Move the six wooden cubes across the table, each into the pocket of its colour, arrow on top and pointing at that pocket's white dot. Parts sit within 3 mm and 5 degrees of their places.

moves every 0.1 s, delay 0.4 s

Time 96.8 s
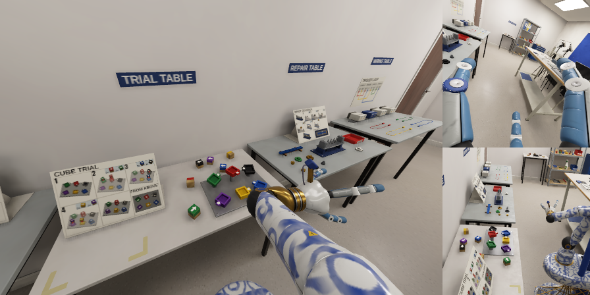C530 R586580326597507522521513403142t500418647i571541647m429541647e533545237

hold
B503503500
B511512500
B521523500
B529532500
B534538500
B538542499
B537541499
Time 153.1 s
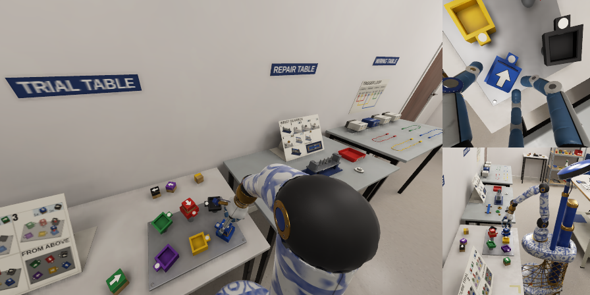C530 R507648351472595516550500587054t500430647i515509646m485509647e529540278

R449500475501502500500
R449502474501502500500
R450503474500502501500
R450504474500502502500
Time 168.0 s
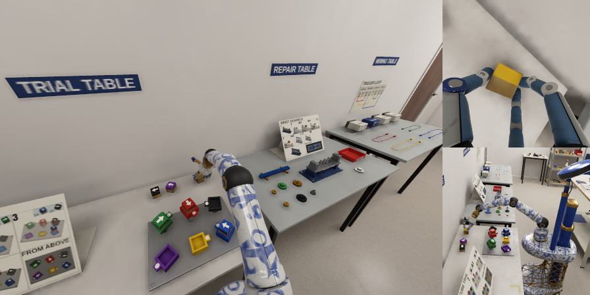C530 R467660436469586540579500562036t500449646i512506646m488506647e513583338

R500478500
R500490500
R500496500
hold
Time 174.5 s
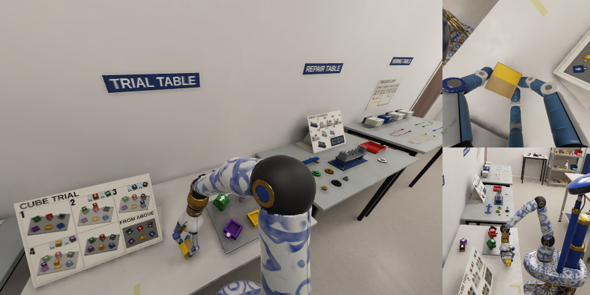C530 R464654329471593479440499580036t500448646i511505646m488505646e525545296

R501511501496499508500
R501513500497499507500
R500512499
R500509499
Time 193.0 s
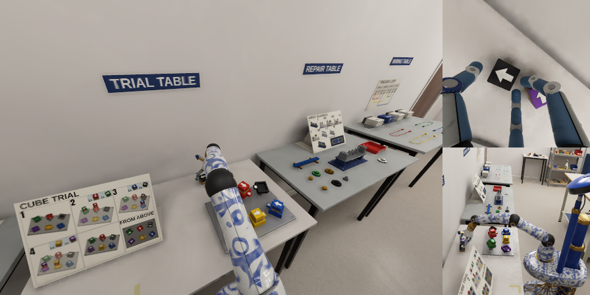C530 R475657432479592533585500553053t500430647i514508646m486508646e500582333

hold
hold
Rt500512500i497499500m503499500
Rt500519500
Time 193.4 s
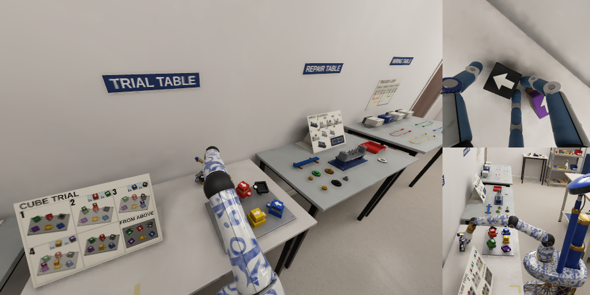C530 R474661433479592533585500553053t500430647i514508646m486508646e499586335

Rt500517500
Rm501499500
hold
Rt500503500
Rt500504500i500498501m500498500
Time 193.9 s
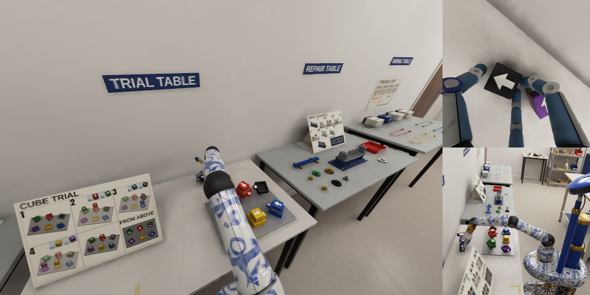C530 R474661433479592533585500553043t500441647i513508646m487508647e499586334

Rt500505499
Rt500505499i500497501m501497500
Rt500505499
Ri500496499m501496499
Rt500505500i499496497m501496498
R500498500
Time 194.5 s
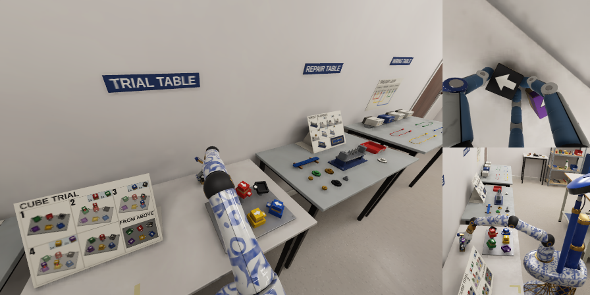C530 R474661433479592533585500553037t500449647i512507647m488507647e499585334

R501486500
R503473499500501499500
R510461496498503497500
R516455493496504496500
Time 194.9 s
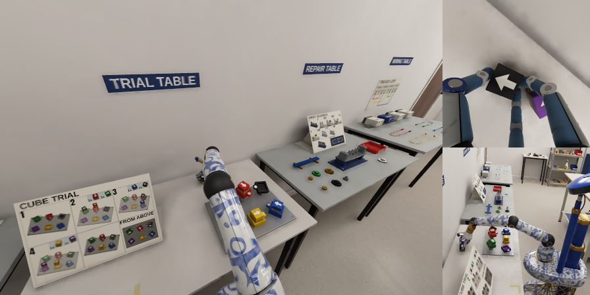C530 R474661433479592533585500553036t500449646i512507647m489507647e499585334

R517466492497504497500
R513481495498503498500
R506492497
hold
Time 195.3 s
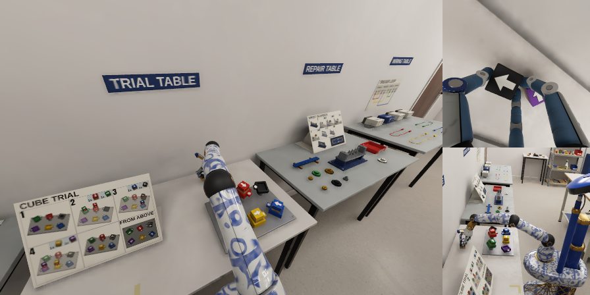C530 R476651433482593533586499551036t500449646i512506646m488506646e500582333

hold
R501500500
R503499499
R511493495500501499500
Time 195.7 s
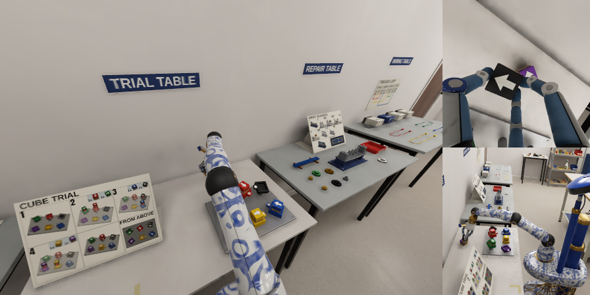C530 R481641430486594530588498548036t500449646i512506646m488506646e501578331

R521487491499502498500
R533482486498504498500
R544481481498506497500
R549482479499506496500
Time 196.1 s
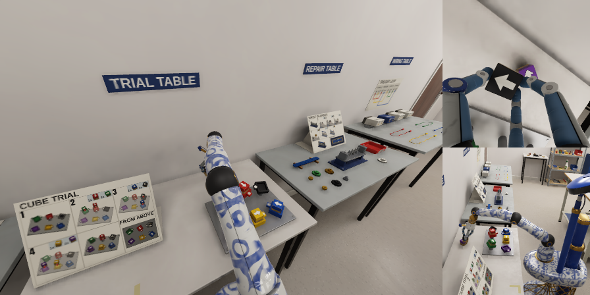C530 R482641430486594530588498548036t500449646i512506646m488506646e501578331

R549483479499506497500
R550484479500507498500
R550485478502507499500
R550485477504506501500
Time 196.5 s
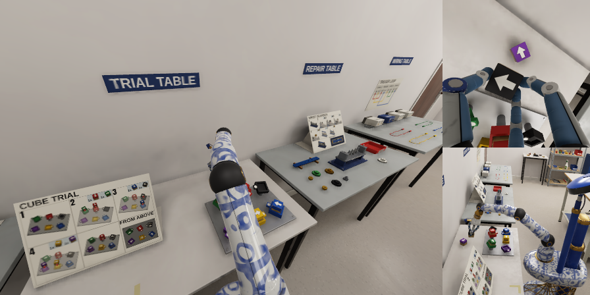C530 R498633423492595530591495542036t500449646i512506646m488506646e505569325

R550486478505506502500
R551488478505505503500
R551491478506505504500
R553495478508505506500
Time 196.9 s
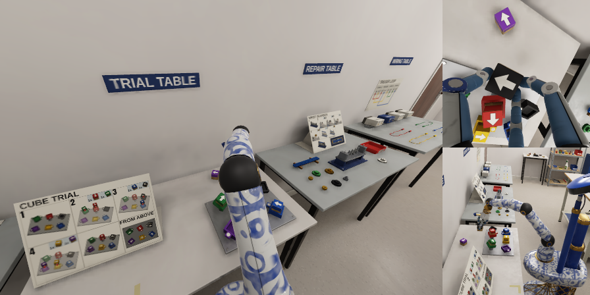C530 R520627415496594533594492533036t500449646i512506646m488506646e511559316

R552502479509505508500
R549515481510505509500
R543526484511504509500e521499498
R529531491509503508500
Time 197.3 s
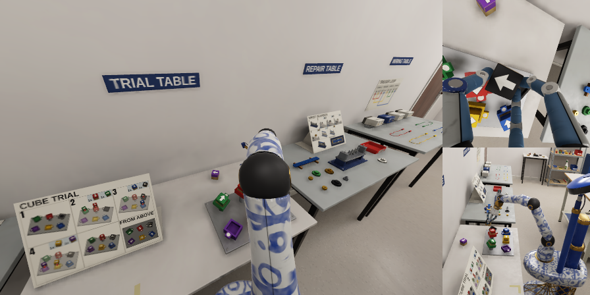C530 R542622406493590542597496525036t500449646i512506646m488506646e521550305

R514531497507502506500
R506526500504501503500
R501517500
R499510501
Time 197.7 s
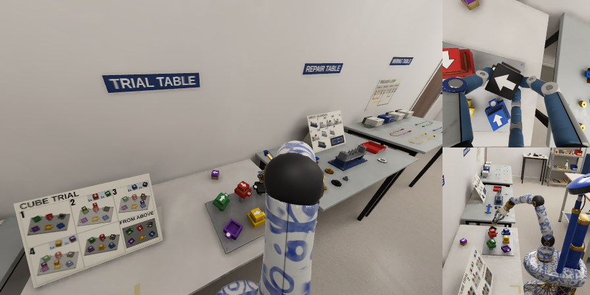C530 R562630400485581556598506518036t500449646i512506646m488506646e532547300

R499504501
hold
hold
R500500500501500500500
